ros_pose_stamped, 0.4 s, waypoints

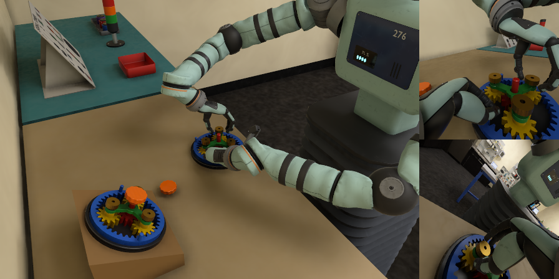R 381 -232 54, -13 5 -99, -91 38 14, 35, tips 13 15 104, 18 63 105, 3 63 105. L 424 -159 14, -37 -57 -73, -83 55 -1, 0, tips 17 -35 103, 14 -42 103, 5 -38 54. Base. Camera 765 490 620, -35 -72 -60, -90 44 0
right_pose: {position: {x: 0.3812, y: -0.2323, z: 0.0539}, orientation: {x: 0.552, y: -0.831, z: -0.059, w: 0.041}}
right_gripper: {position: 0.0353}
right_thumb: {thumb_x: 0.0126, thumb_y: 0.0150, thumb_z: 0.1042}
right_index: {index_x: 0.0179, index_y: 0.0629, index_z: 0.1053}
right_middle: {middle_x: 0.0031, middle_y: 0.0630, middle_z: 0.1052}
left_pose: {position: {x: 0.4243, y: -0.1589, z: 0.0140}, orientation: {x: 0.437, y: -0.820, z: 0.178, w: 0.323}}
left_gripper: {position: 0.0000}
left_thumb: {thumb_x: 0.0168, thumb_y: -0.0346, thumb_z: 0.1034}
left_index: {index_x: 0.0144, index_y: -0.0418, index_z: 0.1033}
left_middle: {middle_x: 0.0049, middle_y: -0.0375, middle_z: 0.0539}
base: {forward: 0.0000, left: 0.0000, turn_left: 0.000}

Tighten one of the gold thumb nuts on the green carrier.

right_pose: {position: {x: 0.3837, y: -0.2335, z: 0.0527}, orientation: {x: 0.552, y: -0.831, z: -0.059, w: 0.042}}
right_thumb: {thumb_x: 0.0125, thumb_y: 0.0147, thumb_z: 0.1042}
right_index: {index_x: 0.0179, index_y: 0.0623, index_z: 0.1052}
right_middle: {middle_x: 0.0032, middle_y: 0.0623, middle_z: 0.1049}
left_pose: {position: {x: 0.4224, y: -0.1585, z: 0.0034}, orientation: {x: 0.439, y: -0.821, z: 0.172, w: 0.323}}
left_thumb: {thumb_x: 0.0130, thumb_y: -0.0330, thumb_z: 0.1035}
left_index: {index_x: 0.0135, index_y: -0.0442, index_z: 0.1042}
left_middle: {middle_x: 0.0049, middle_y: -0.0369, middle_z: 0.0582}
